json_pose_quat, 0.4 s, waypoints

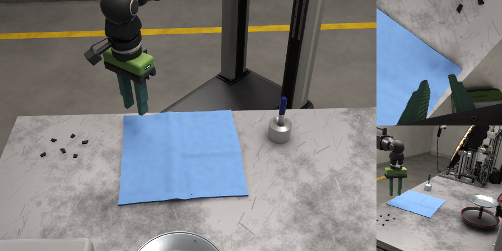R 728 293 66, 0 2 -100, 13 -99 -2, 34. Camera 1201 975 756, -50 -54 -68, -71 71 -4
{"arm": {"position": [0.728, 0.293, 0.066], "rotation": [0.011, -0.998, -0.065, 0.000], "gripper": 0.034}}

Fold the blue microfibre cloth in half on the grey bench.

{"arm": {"position": [0.717, 0.294, 0.066], "rotation": [0.004, -0.982, 0.190, -0.001], "gripper": 0.028}}
